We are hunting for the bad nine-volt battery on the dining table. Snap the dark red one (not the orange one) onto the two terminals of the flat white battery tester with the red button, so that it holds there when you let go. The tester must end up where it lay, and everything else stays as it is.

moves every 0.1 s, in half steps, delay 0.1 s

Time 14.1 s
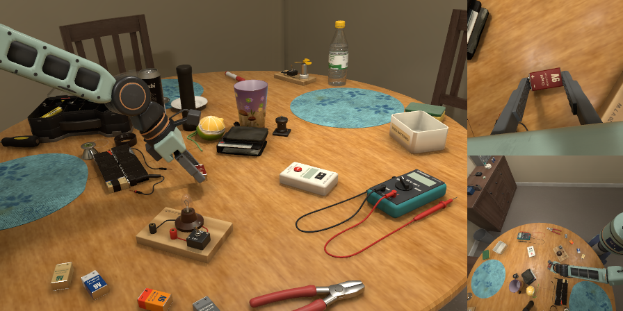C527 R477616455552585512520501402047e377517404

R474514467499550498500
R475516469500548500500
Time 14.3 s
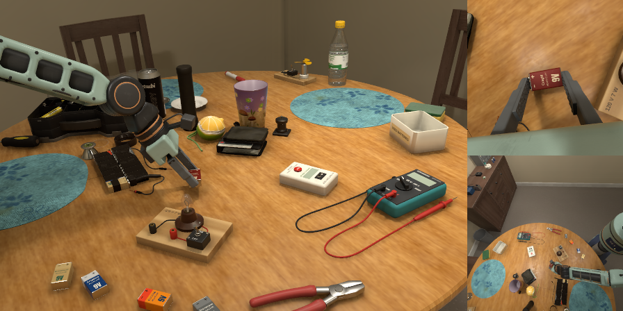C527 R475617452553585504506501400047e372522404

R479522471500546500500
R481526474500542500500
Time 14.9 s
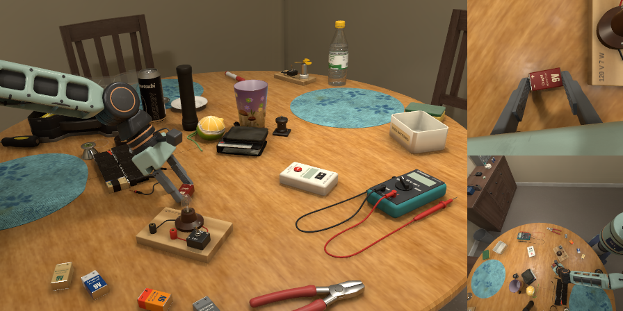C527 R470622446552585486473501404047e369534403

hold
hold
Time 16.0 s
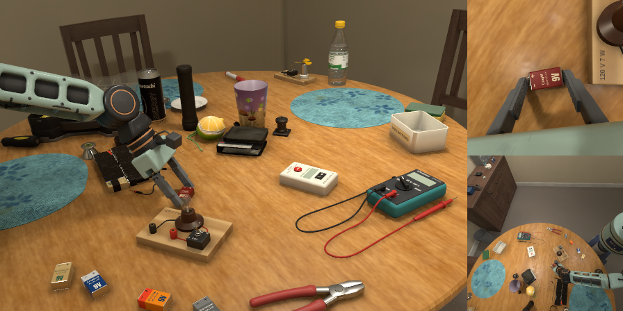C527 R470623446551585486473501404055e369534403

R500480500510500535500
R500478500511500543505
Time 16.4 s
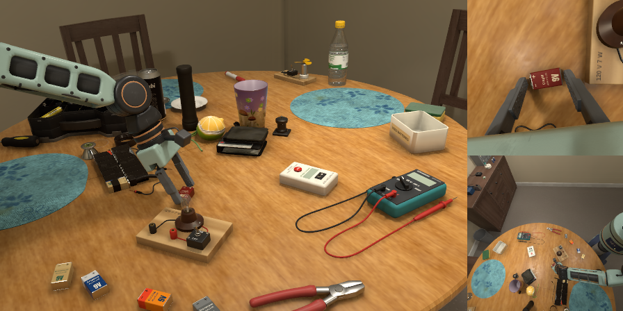C527 R470621446536593490472501404060e377525404

R509478499513498550500
R510478497515500548500
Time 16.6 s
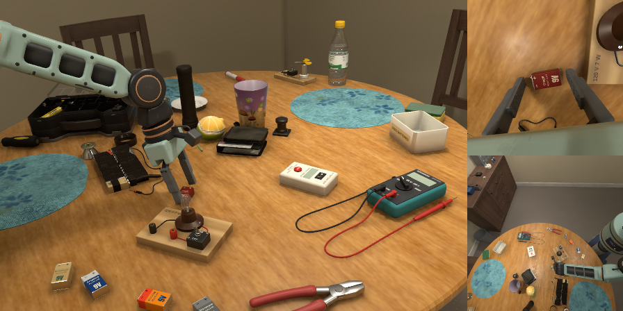C527 R470620445523597494472500404063e386518403

R512478496513500550500
R512478496513500550503
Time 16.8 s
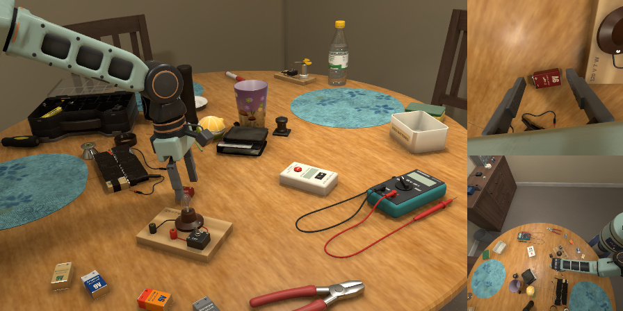C527 R471618445510599497473500404063e394515401

R512482496513500550500
R510482497513500550500
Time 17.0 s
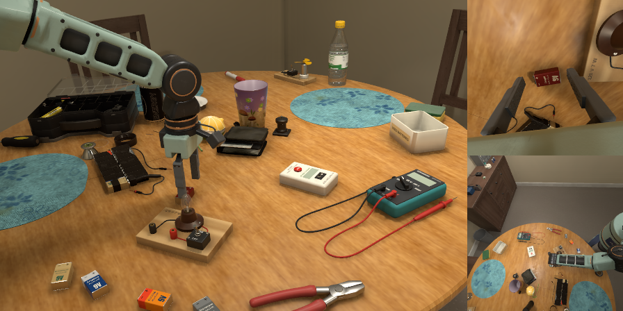C527 R472616445496600501473500404066e403513399

R508484497514500551500
R505486497513500550500
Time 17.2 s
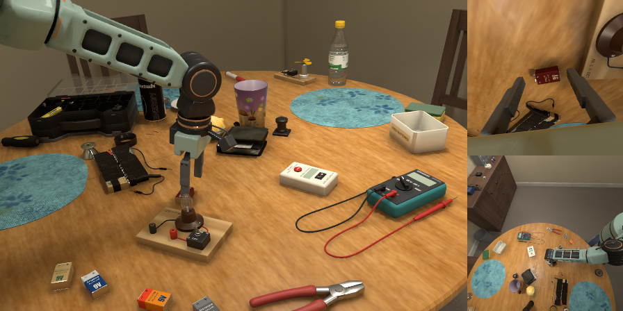C527 R472615445482598505473500404066e412514396

R503490498513500550500
R499490498513500545500
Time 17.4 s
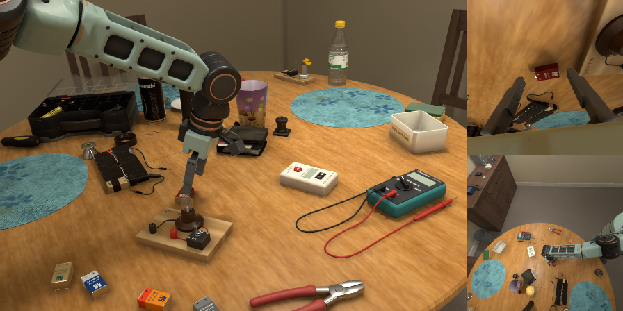C527 R473614445469595509473500404066e421516392

R497494500512500538500
R496494498510500527500
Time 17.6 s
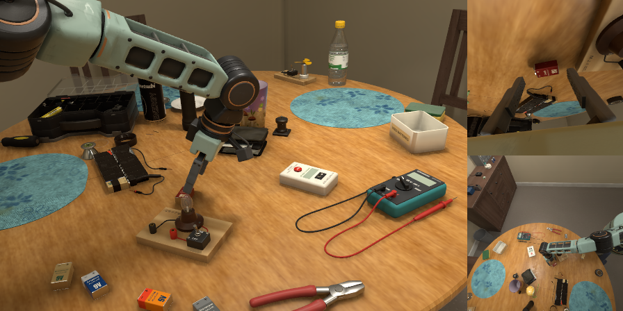C527 R473613445457589512473500404066e429521387

hold
R497498500
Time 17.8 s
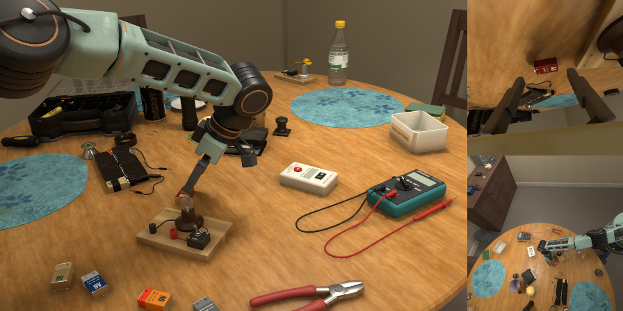C527 R473613445449585515473500404066e434525384

hold
hold
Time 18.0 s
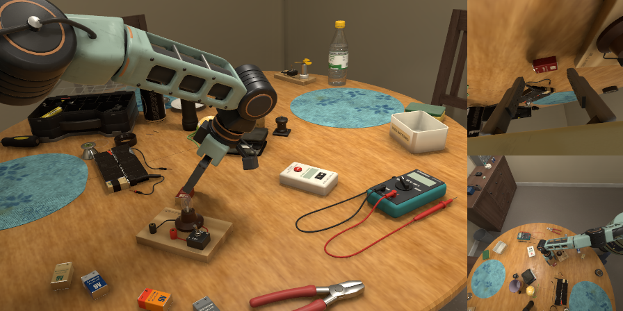C527 R473613445447583515473500404066e435527383

hold
R491518501498500501489
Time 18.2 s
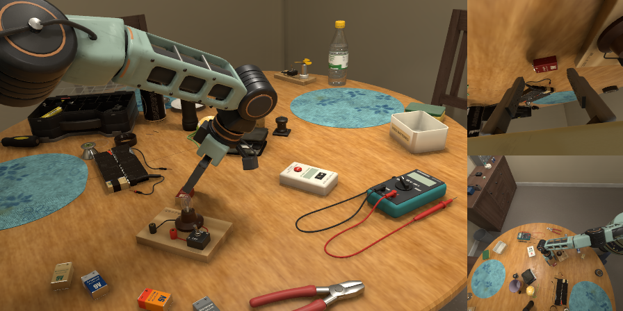C527 R473613445446583516473500404066e435527383

R481538504
R475550506
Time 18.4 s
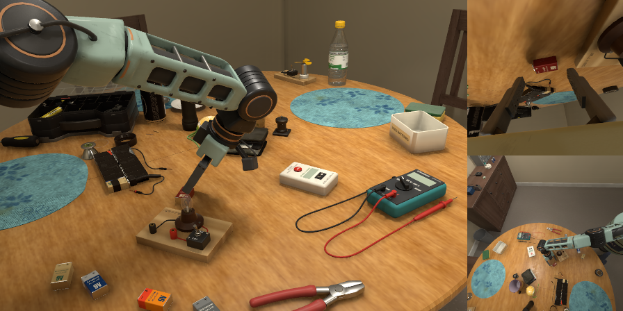C527 R472614445446583515473500404066e435527383

R472550505
R476538505
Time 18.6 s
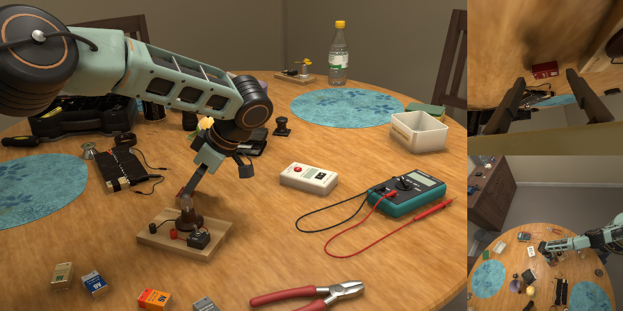C527 R470618445446583515473499404056e435530383

R481530504
R488518504
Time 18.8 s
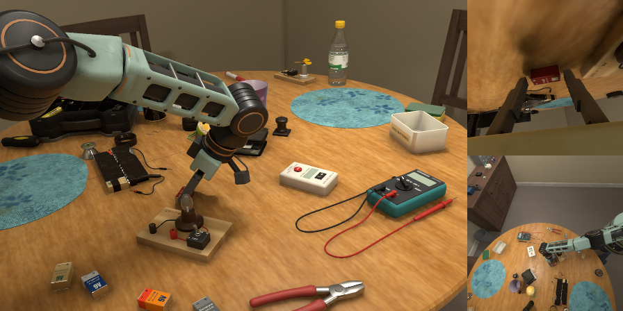C527 R468622446446583515473500404055e434532383

R494510502
hold
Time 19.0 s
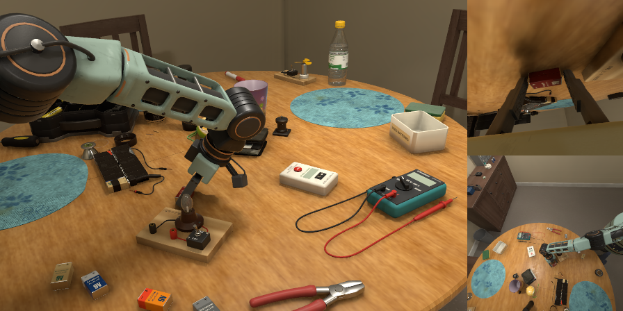C527 R467623446446583515473499404055e433533384

hold
R500500500500500500460
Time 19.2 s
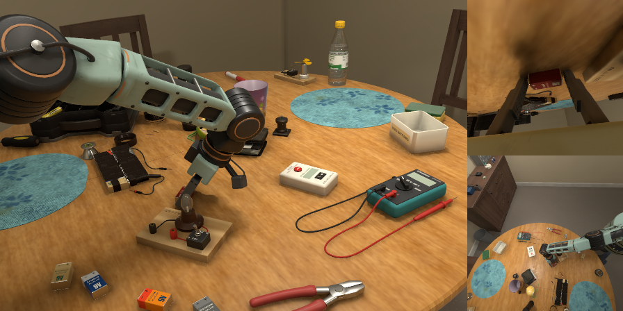C527 R467623446446583515473500404055e433533384

R500500500500500500460
R500500500500500500460
hold
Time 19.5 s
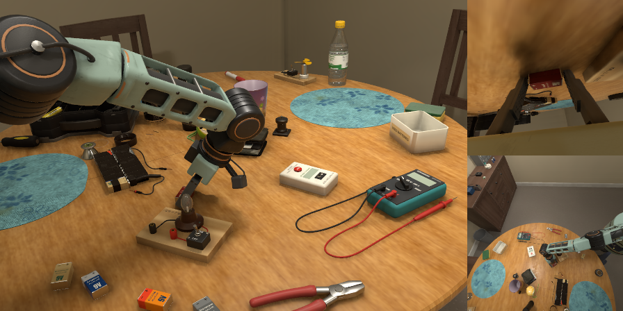C527 R467624446446583515473500404052e433533384

R500498500500500500460
R499498498500500500490
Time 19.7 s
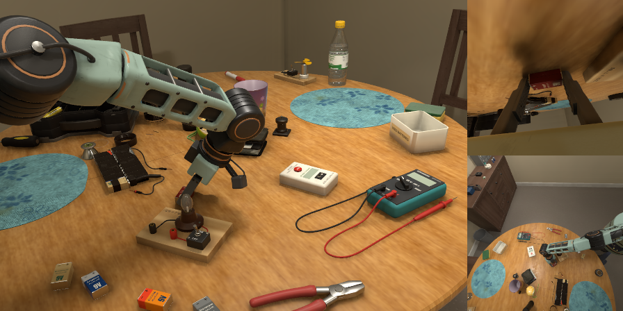C527 R467624446446583515473499404047e433533384

R499498498500500500490
R500498500500500500490
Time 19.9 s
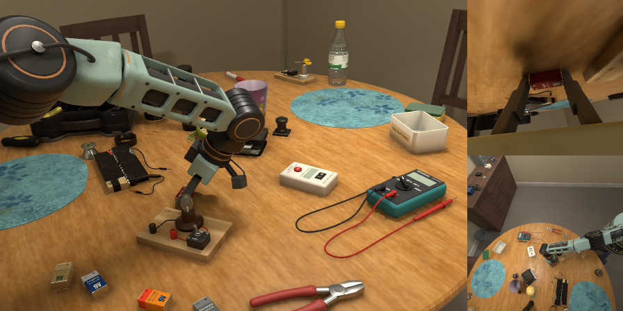C527 R467624446446583515473499404047e433533384

hold
hold
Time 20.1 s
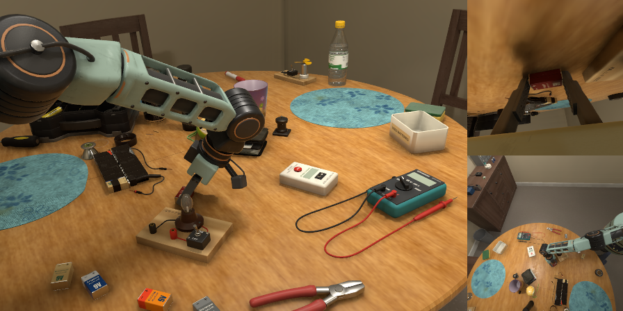C527 R467623446446583515473499404047e433533384

hold
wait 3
R504490499500498493500
